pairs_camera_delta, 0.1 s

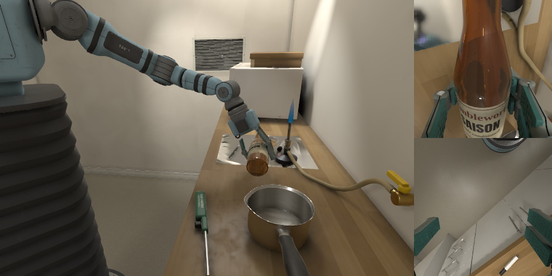R -409 143 84, 2 93 37, 81 -23 54, 120. L 169 60 718, 45 89 5, 82 -40 -40, 58. Camera 383, -2 -93 -37

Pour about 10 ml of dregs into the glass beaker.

R: position x=-1 y=+0 z=+0 | L: position x=+0 y=-1 z=+0 grip=-10
